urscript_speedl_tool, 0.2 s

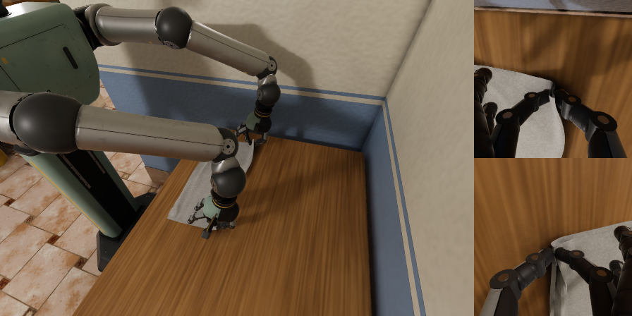R -91 613 325, -22 97 7, -92 -23 32, 0, tips 0 -8 145, 23 78 145, 0 9 147, -23 79 145. L 28 613 677, -22 97 8, 92 24 -32, 0, tips 0 9 146, 23 -77 145, 0 -7 147, -23 -77 145. Camera 641, -4 72 69, 100 6 0

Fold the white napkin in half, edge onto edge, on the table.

speedl(in_tool([0.000, 0.002, 0.002, 0.00, 0.00, 0.00]), a=5) # right
rq_move(255) # right
set_thumb([0.000, 0.000, 0.000]) # right
set_index([0.000, 0.000, 0.000]) # right
set_middle([0.000, 0.000, 0.000]) # right
set_ring([0.000, 0.000, 0.000]) # right
speedl(in_tool([0.000, 0.000, 0.000, 0.00, 0.00, 0.00]), a=5) # left
rq_move(255) # left
set_thumb([0.000, 0.000, 0.000]) # left
set_index([0.000, 0.000, 0.000]) # left
set_middle([0.000, 0.000, 0.000]) # left
set_ring([0.000, 0.000, 0.000]) # left
